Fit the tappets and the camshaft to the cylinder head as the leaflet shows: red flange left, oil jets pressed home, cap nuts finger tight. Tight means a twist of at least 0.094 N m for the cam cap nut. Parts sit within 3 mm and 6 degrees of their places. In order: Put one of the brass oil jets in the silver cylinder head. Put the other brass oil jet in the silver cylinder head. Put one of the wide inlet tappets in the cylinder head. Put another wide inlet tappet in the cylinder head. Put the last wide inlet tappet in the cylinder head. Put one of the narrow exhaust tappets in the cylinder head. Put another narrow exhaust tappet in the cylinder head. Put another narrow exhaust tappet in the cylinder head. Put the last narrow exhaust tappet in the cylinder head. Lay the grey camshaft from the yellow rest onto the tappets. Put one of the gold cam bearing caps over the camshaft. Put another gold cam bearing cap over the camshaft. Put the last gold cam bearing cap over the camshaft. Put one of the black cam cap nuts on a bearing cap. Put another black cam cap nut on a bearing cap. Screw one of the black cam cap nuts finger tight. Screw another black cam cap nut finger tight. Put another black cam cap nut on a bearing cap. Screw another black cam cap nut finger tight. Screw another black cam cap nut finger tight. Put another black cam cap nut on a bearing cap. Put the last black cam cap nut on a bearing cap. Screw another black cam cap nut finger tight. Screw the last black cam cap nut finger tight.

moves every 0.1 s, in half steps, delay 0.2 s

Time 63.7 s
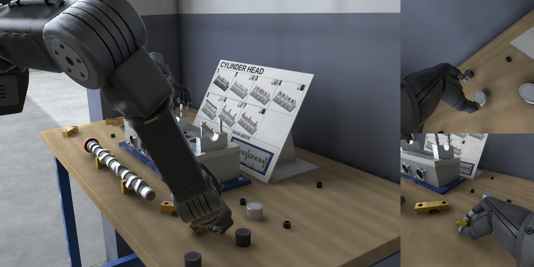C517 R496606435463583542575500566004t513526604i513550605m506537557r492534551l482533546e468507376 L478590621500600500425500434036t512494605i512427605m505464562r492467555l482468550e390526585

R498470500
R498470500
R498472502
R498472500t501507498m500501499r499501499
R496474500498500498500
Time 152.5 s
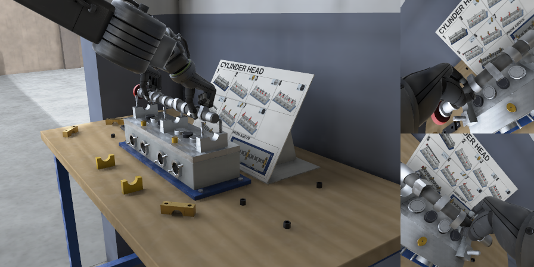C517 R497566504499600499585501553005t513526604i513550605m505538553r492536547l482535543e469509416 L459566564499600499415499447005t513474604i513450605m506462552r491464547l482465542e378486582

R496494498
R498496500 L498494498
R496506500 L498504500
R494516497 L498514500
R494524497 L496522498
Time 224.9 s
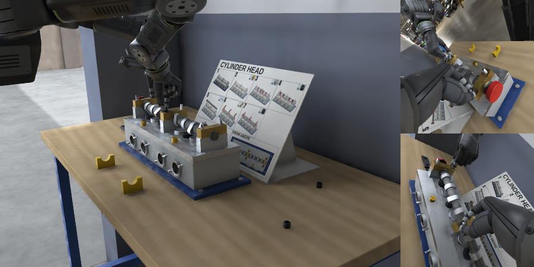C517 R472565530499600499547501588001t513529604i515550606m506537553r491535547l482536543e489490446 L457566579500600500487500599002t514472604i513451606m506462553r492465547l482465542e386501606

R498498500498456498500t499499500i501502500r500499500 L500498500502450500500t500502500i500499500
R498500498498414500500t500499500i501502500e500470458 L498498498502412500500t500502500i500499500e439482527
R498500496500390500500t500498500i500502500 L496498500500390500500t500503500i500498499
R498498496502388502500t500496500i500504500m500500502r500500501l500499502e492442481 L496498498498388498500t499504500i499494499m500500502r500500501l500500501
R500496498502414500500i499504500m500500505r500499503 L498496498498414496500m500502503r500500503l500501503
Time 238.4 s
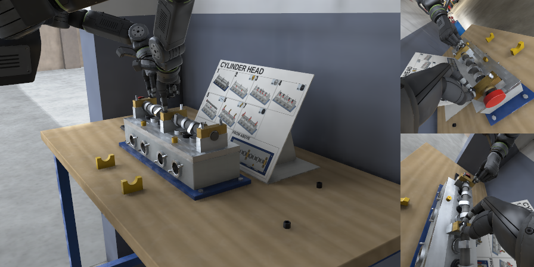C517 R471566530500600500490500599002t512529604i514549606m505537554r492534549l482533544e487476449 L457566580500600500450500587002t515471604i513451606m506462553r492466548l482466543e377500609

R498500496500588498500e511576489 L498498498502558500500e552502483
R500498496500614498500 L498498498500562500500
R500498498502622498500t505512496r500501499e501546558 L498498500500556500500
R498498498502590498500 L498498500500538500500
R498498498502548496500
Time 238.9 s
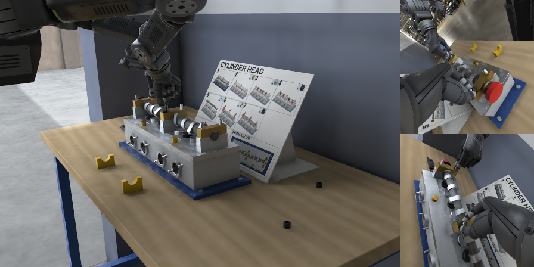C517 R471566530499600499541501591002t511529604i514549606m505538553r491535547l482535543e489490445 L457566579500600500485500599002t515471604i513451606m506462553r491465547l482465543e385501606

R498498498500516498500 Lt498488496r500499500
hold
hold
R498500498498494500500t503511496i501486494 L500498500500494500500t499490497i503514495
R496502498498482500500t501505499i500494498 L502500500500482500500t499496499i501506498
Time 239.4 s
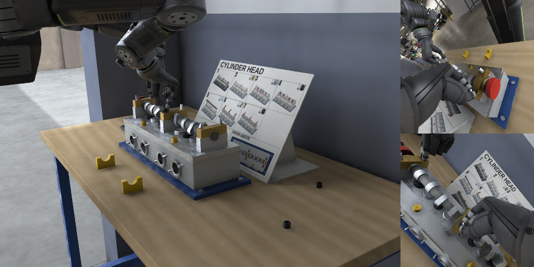C517 R472566530500600501574500567002t512528604i514549606m505538553r492536547l482535543e489493452 L457566579500600500501500600002t514471604i513451606m506462553r491464547l482465543e389502604

R496502498500450500500t499500500i501500500e501484468 L502500500502448500500t500501500i500499500e469490513
R496502498500414500500t499499500i501501500 L500500500502414500500
R498502496500392500500t500498500i501501500e495450461 L498500500500392498500t500502500i499499500e423474525
R498500496500388502500t500497500i500501500e494442477 L496498500498388498500t500503500i499499500
R498498498502408502500t500495500i500503499 L496498500498408498500t500505500i499496499
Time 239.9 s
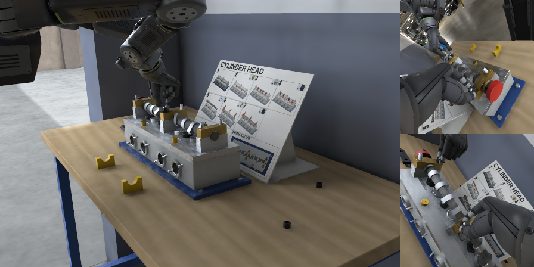C517 R471566530500600499552501585004t512527604i514551606m505538553r492536547l482535543e489491448 L457566580499600501474499597005t514473604i513449606m506462553r491464547l482465543e384501607

R500498500504434502500i499505499m500501503r500498502l500499501 L496496498498432498500i500494499m500500502r500500501l500501503
R500498498502452500500t500498500i499504499m500499505r500499505l500498504e482432547 L498498498498450498500t499502500i500496499m500501506r500502505
R502496498502460500500i499502500m500500505r500499504l500499503e484448541 L498498498500458498500m500501504r500501504l501502503
R502496500500462498500m500498506l501499505 L498498498500460498500t499500500m500501506l501501503
R500498502500456498500i500499500r500500502 L496496496500456500500i500501500r500501503l501501503
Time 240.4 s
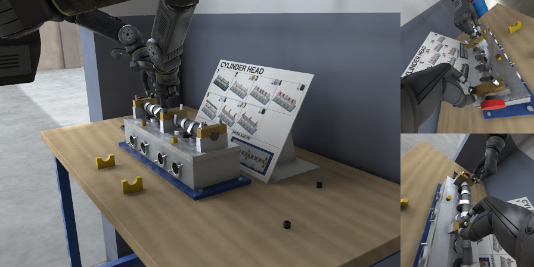C517 R471566530499600500488500599012t512522604i513557605m505538556r492534549l482534544e487477449 L457566580500600500420499559012t514477604i513443605m506463555r491465549l481466545e373493610

R496500496500442500500m500499503l500500503 L496498496500444500500m500500504l500500502e500480498
R499500492500428502500r500500502 L497498494500430500500r500501503
R499498494502414502500r500500502l500500501 L499498494500416500500l500500501
R496498498502400502500 L500498498500400498500
R496498500502396502500m500500501r500500502 L500498502500388496500e533534495
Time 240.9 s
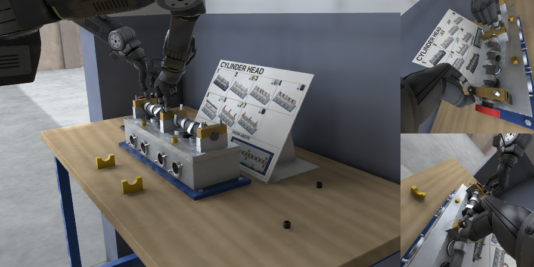C517 R472566530501600499451501587011t512522604i513557605m505536562r492534553l482533549e489488445 L456566580499600501403499523011t513478604i513444605m506464561r491467554l482467549e372488610

R496498500500404502500 L500496502500382496500
R498500500500420500500e492508568 L500496498502394496500t500496500i500503500
R500500498500436498500 L498498496502428498500i500504500
R500500498500450498500t500504500i500495500 L496498496502460500500t499496500
R498498500500466500500 Lt499496500i500504500
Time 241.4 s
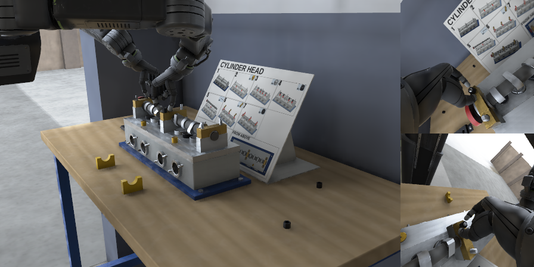C517 R471566530499600500405499531011t512522604i513557605m505536562r492534555l482533550e489500455 L457566580500600499417500444010t513477604i513444605m506464562r491467555l482467550e379495609

R496498500500480500500t500504500i500494500 Lt500496500i501504500
R498498498500490498500t500504500i500494500 L498500500t500498500i500504500
R498500498i500494500 L500500498500508500500t500497499i500502499
Rt500502500i500499499 L500500498500528500500t501486495i502512495m500500499r500499499l500500499
R498500498500508500500t501508498i502489496m500500499r500500499 L498500500500546500500t503476490i504522490m500500497r500500497l501500498
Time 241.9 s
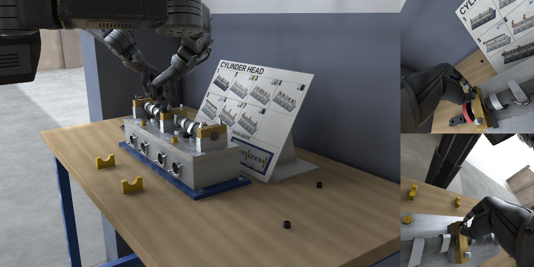C517 R471566530499600500400499505004t512527604i513551606m505536562r492534555l482533550e488500461 L456566580501600500428500430004t513473605i513449605m506464562r491467555l482467550e382496607

R500500498500526500500t502519493i504479491m500500498r500500497l500500498e504492482 L498500500500556500500t504472487i505526487
R500500498500544500500t504527487i506471485m500500497l501500498 L500498500500558500500i505525487m500500497r500500498l501499498
R500498498500556500500m500500497 L500498498500560500500t503473487m500500497r500500498l501500498
R500498498500558500500t504527487i506472485m500500497r500500498l501501498 L500498498500560500500r500500498l500500498
R500498496500560500500m500500497r500500498 L500498498500560500500m500500497r500500498l500500498e482480502
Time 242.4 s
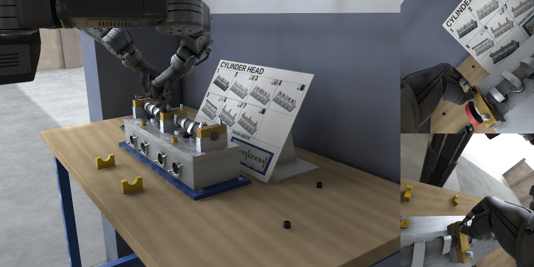C517 R471566530500600500402500518001t512529604i513549605m505536561r492534553l482533548e488499459 L457566580500600500410500457001t514471604i514451605m506464559r492467553l483467548e376495609

R500498496500560500500r500500498l500500498e506484458 L500498498500560500500
R500498498502560500500m500500497r500500498l500500498 L500498498500560500500t501473487m500500498r500500498l500499498e496476500
R500498498502558500500 L500498498500556500500e498488500
R500498498502558500500m500500497r500500498l500500498 L500498498500546498500m500499498r500499498
R500498498500558500500 L500498498500538498500e500504500
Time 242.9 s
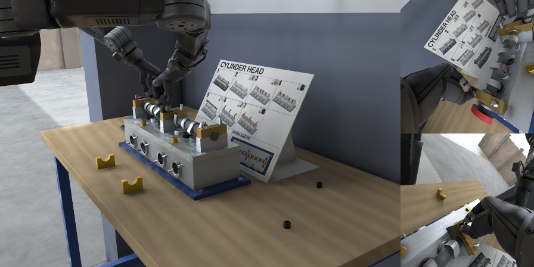C517 R471566530500600500420500561000t511529604i513549605m506536556r492534550l482533546e490496449 L457566580499600500400499504000t515470604i513451605m506463555r492467550l482467545e372491610

R500498498500558500500 L500498496500532500500
R500500496500560500500t506527487m500501499r500501499l500501499 L500498496500530500500
R502500496500560500500e491440513 L500498496500532500500t496474487i505525486r500499499l500499499
R500498496500558500500e491452513 L500498496500532500500
R498500496500556500500e498492496 L500498496500532500500
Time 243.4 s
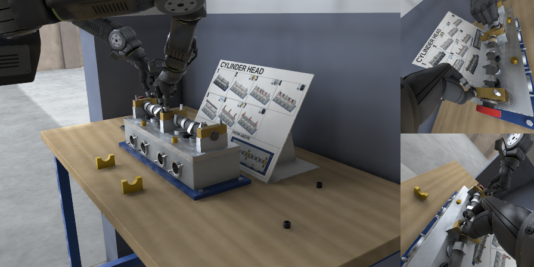C517 R471566530500600499456500590001t512529604i513548605m506537553r492534548l482534544e489486445 L457566580500600500406500534001t517470604i513451605m506462553r492466548l482466544e371491610

R498500496500556500500r499501499l500501500 L501498494500532500500
R498500496500560500500 L501498494500532500500
R500500496502560498500 L499498494500528500500
R500498496502560498500 Lt493474487i505526486r499499500
R502498496502556498500
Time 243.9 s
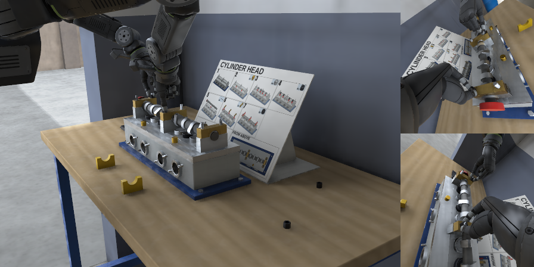C517 R471566530499600499499501600001t510530604i514548605m506538553r491536547l482535543e489485444 L457566580500600500417500556001t518470604i513451605m506462553r492465547l482465543e372494610

R502498496500548500500t510527487
R500498496500540500500
R500500496500534498500
R500500496500532498500 Lt491474487
R500498496500530500500t512527486
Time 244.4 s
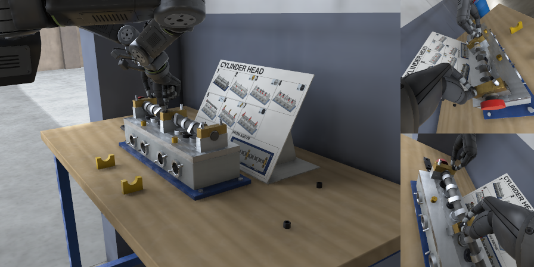C517 R471566530499600500539500592000t508530604i514548605m506537553r491536547l482535543e490495443 L457566580500600500421500561001t518470604i513451605m506462553r491464547l482465543e372495610

R501498494500530500500
R501500494500532500500e500500524
R501498494500532500500t514528486i505474486
R501498494498532500500e499492532 Lt490474487i505527485
R501498494498526500500
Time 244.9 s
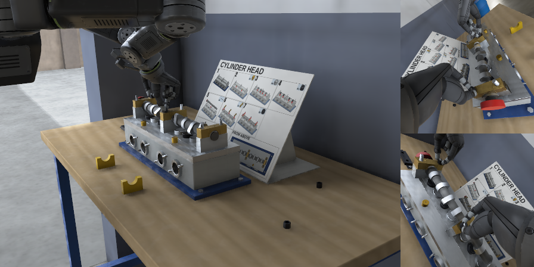C517 R471566530500600501560500580000t507530603i514547605m506537553r491536547l482535543e490497446 L457566580500600500421500561001t518470604i513451605m506462553r491464547l482465543e372495610

R501498494498518500500t516528486
hold
hold
hold
Rt517529485i505475486
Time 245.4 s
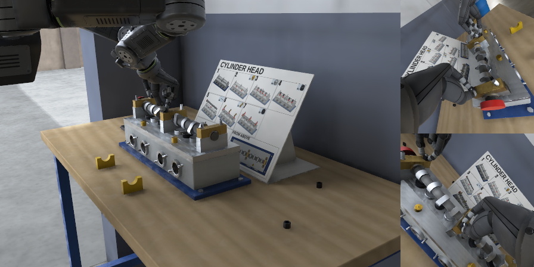C517 R471566530500600500573500568000t507529603i514547605m506537553r491536547l482535543e489497451 L457566580500600500421500561001t517470604i513451605m506462553r491464547l482465543e372495610

hold
R499498494500500500500 L501498494t489474486i505528484
hold
Rt518529485i505475487
Lt509481491i504524487
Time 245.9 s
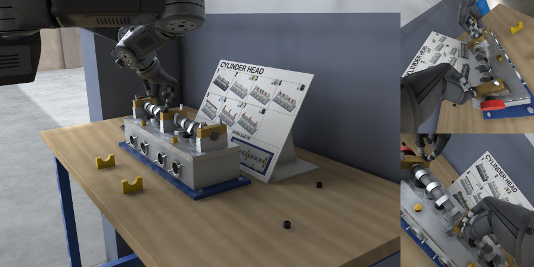C517 R471566530500600500573500568001t507529603i514547605m506537553r491536547l482535543e489497451 L457566580500600500421500561001t514471604i513451605m506462553r491464547l482465543e372495610

Lt510494499i504520489
R492498497i505477488
Lt507493497
R489496509t507526486i505477488 L488498505t508492496
R493490513t498522489i504482489 L495498508500500500500i503514492
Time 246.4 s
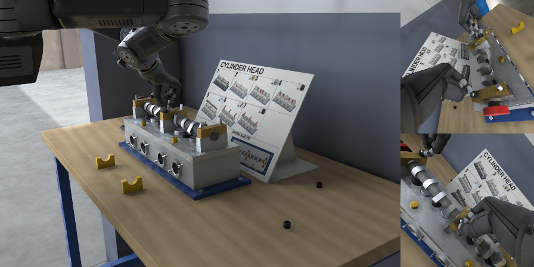C517 R473566528500600500574500568000t518533603i515541603m506537553r491536547l482535543e490497450 L459565578500600500421500562000t507453597i515463601m506462553r491464547l482465543e373495610

R497484514 L501492506t505514508i498489504m499502509r501502508l501502507
R497476514t497522489 L501484506t505512507
R495472514i503485491 L498480504t505518506i498487504
R493482511t495511495i501495497m500500502r500500501l500500501 L492484503t506521504i498484502m500500502
R493490505t492492502i498511503m500500505r500499506l501498504 L490490501t506521503i498485501m500500501l500500501
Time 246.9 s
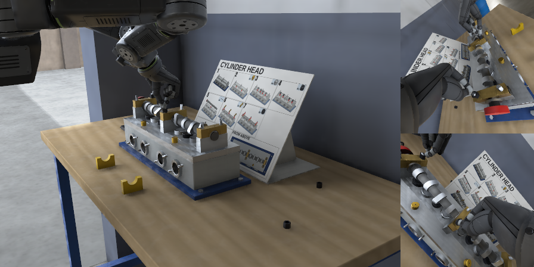C517 R472564529500600500573500568000t523538601i516535601m506537553r491536547l482535543e490496449 L459563579500600500421500561000t507457601i515458603m505464560r492466554l482467549e373495610

R494496499t490482504i497522504m500498507r500498507l501498506 L490494497
Rt491482503m500499507l500499503
Rt494487501i499513501l500500501
Rt498495500r500500502l500500501
Ri500502500l501499502
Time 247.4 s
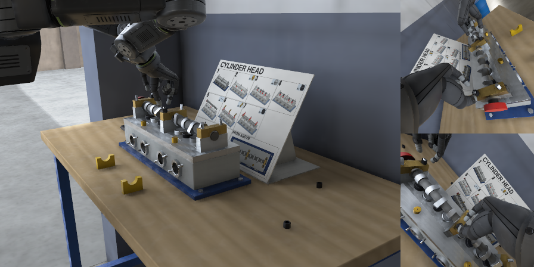C517 R471562530500600500573500568010t514523604i513556605m506536561r491534554l482533548e490495450 L457562579500600500421500562014t513480604i513442605m505464562r492466555l482467550e371494610

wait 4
R498498496
hold
hold
L500500498
R498506498 L500506498
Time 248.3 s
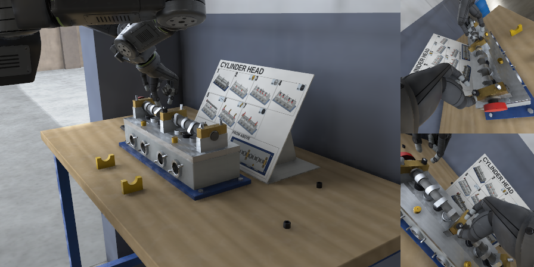C517 R471562530500600500573500568015t513520604i513559605m506536562r491534556l482532550e490495450 L457562580500600500421500562015t513480604i513442605m505464562r492466555l482467550e371494610

R498514498 L498514498
R498520498 L498520498
R500520498500494500500t500502500i500497500 L498518498500496500500t500498500i500501500
R500514498500462500500t500507499i501493499r500500499e502494478 L498512498500468500500t500497500i500502500
R498506496500426500500t500502500i500498500r501500500e500476458 L498506498500442500500t500489498i501509498m500500498r500500498l500500498
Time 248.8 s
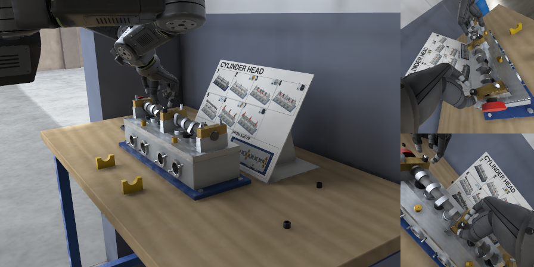C517 R471565530500600500573500568015t513520604i513559605m506536562r491534556l482532550e490496450 L457565580500600500421500561015t513480604i513442605m505464562r492466555l482467550e372495610

R498500496500402500500t500507498i500493498r500500499 L498498496500446498500t500497500i500502500m500499500r499500500l500500499
R497498494502394500500t499498500i499502500r500500501e497446466 L499496494500464498500t500498501i500502501r500500501l500500501
R498496496502402502500t500498501r499500500e495442488 Lt500504501m500500501l500500501
R500496498502414502500i500503501r500500501e493440509 Li500503500m500500501
R502496500502424502500r500500499e492446525 L498500500500498500500i500505500
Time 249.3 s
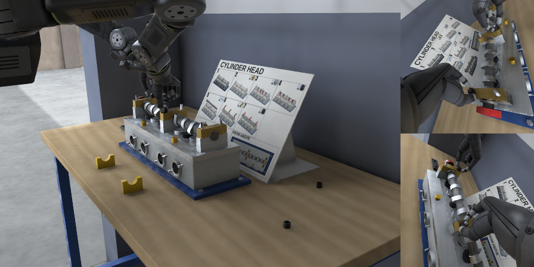C517 R471566529500600499520501598008t513525603i513555605m506536562r492534556l482532550e489491443 L457566579500600500406500534008t513475604i513446605m505463562r492466555l482467550e371490610

R502494502502430500500r501500500e499488512
R502494502504434498500e507546491 Li500504500
R498496498502434500500 Li501505500
R498498496502432502500 L500498496500508500500t500492498i501507497m500500499r500500499
R496498496502432502500r499500500 L498500496500518500500t502481494i503517492m500500497r500500498l500500498
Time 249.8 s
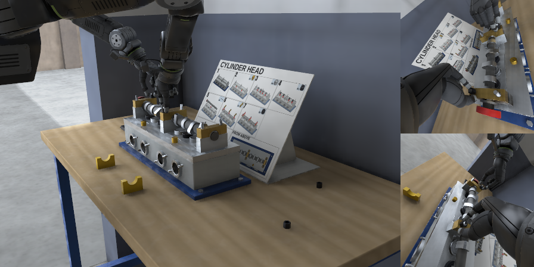C517 R471566530501600499463501593011t513523605i513557606m506536562r492534556l482532550e489485444 L457566580500600500405500532009t513478605i513450606m505463562r492466556l482467550e372490610

R496498498502440502500 L496500498500526500500t503473489i505525486r500500497
R496498500502450500500t500502500i500498500 L496498498500528500500t503473489i505525486m500500497l501500498
R496498500500464500500t500506500i500494500 L496498498500528500500m500500497r500500498l501499498
R498500498500474500500 L496498496500528500500r500500498
R498498498500486500500t500505500i501494500 L496498496500530500500t500475489m500500497r500500498l500500498
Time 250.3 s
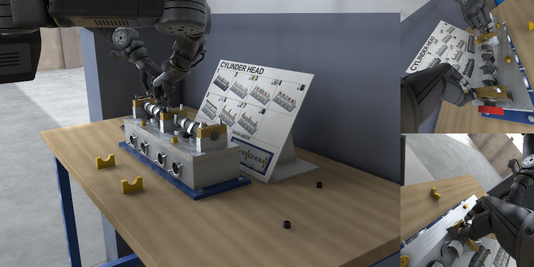C517 R471566530499600500425500566009t513524605i513556606m506536562r491533556l482532550e490498445 L457566580500600500412500547002t515473604i514453605m505463559r492466553l482467548e372490610

Rt500505500i500498500 L496498496500530500500r500500498l500500498
R498498498500498498500t500502499i501497499 L496498496500530500500
R498500496t501510496i502488496m500500499r500500499 L496498496500528500500t497476489m500500498r499500498l500500498
R498500496500510500500t502520491i504478490m500500498r500500498l500500498 L496498496500520500500
R498498496500522500500t503528486i506470484m500500497r500500497
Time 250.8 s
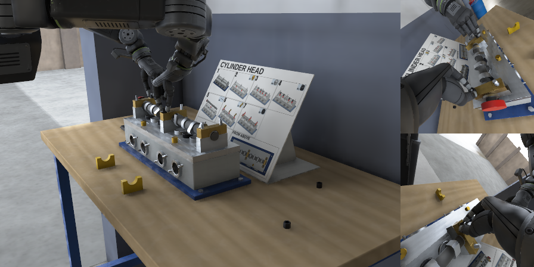C517 R471566530500600500419500559002t513529605i513551606m506536562r491533556l482532550e490500447 L457566580500600500424500566002t517472604i514453605m505463556r492466550l482466545e373495610

R498498496500532500500l501500498 L496498496500504500500t495476489m500499498r500499499l500499499
R498498498500534500500i506472485m500500497r500500498l501500498e501482486
R498498498500534500500r500500498
R498498498500532500500m500500497r500500498l500500498
R500498498500532498500 Lt494476489i505527484r500499499l500499499
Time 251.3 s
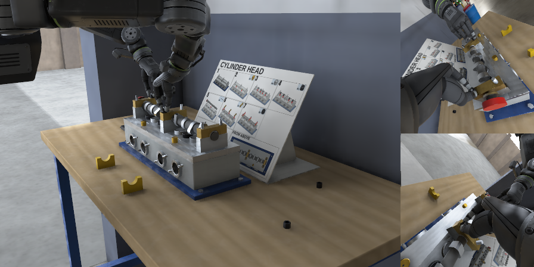C517 R471566529499600500432500573000t512531604i513550605m506537558r492533552l483533547e490498445 L457566580501600500429501570003t518472604i513452605m505462553r492465548l482466543e373497610

R500498500500532500500t507527487m500500497r500500498l500500498
R500498500500532500500
R502498500500530500500 Lt498477489i504524486r500499499
R500498500500530500500t509527487m500501498r500501498l500501499e498466502
R502498500500530500500 Le506492501
